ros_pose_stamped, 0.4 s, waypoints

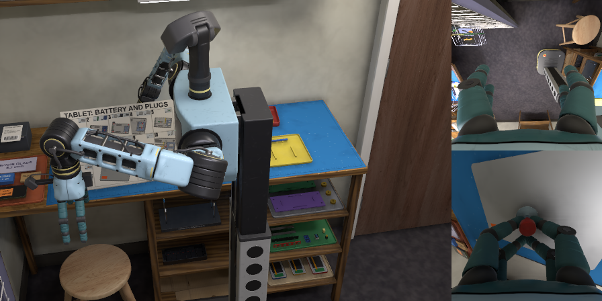R 279 -604 888, 44 0 -90, -90 -1 -44, 5, tips 18 -10 130, 19 12 130, -19 4 130, -19 -6 130. L 387 409 1341, 0 0 -100, 0 -100 0, 112, tips 19 66 131, 19 -66 131, -19 -66 131, -19 66 131. Base. Camera 207 1409 2227, -13 -80 -59, -99 16 1
right_pose: {position: {x: 0.2791, y: -0.6038, z: 0.8881}, orientation: {x: -0.694, y: 0.684, z: -0.160, w: 0.160}}
right_gripper: {position: 0.0049}
right_thumb: {thumb_x: 0.0185, thumb_y: -0.0096, thumb_z: 0.1296}
right_index: {index_x: 0.0186, index_y: 0.0115, index_z: 0.1302}
right_middle: {middle_x: -0.0186, middle_y: 0.0035, middle_z: 0.1299}
right_ring: {ring_x: -0.0186, ring_y: -0.0060, ring_z: 0.1301}
left_pose: {position: {x: 0.3875, y: 0.4089, z: 1.3405}, orientation: {x: 1.000, y: 0.000, z: -0.001, w: 0.001}}
left_gripper: {position: 0.1117}
left_thumb: {thumb_x: 0.0186, thumb_y: 0.0661, thumb_z: 0.1311}
left_index: {index_x: 0.0186, index_y: -0.0661, index_z: 0.1310}
left_middle: {middle_x: -0.0186, middle_y: -0.0661, middle_z: 0.1310}
left_ring: {ring_x: -0.0186, ring_y: 0.0661, ring_z: 0.1310}
base: {forward: 0.0000, left: 0.0000, turn_left: 0.000}

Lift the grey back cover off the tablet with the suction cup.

right_pose: {position: {x: 0.2811, y: -0.6040, z: 0.8861}, orientation: {x: -0.696, y: 0.692, z: -0.137, w: 0.136}}
right_gripper: {position: 0.0000}
right_thumb: {thumb_x: 0.0185, thumb_y: 0.0121, thumb_z: 0.1181}
right_index: {index_x: 0.0176, index_y: -0.0239, index_z: 0.1056}
right_middle: {middle_x: -0.0186, middle_y: -0.0290, middle_z: 0.1039}
right_ring: {ring_x: -0.0186, ring_y: 0.0276, ring_z: 0.1051}
left_pose: {position: {x: 0.3874, y: 0.4083, z: 1.3408}, orientation: {x: 1.000, y: 0.000, z: 0.000, w: 0.000}}
base: {forward: 0.0001, left: -0.0002, turn_left: 0.000}
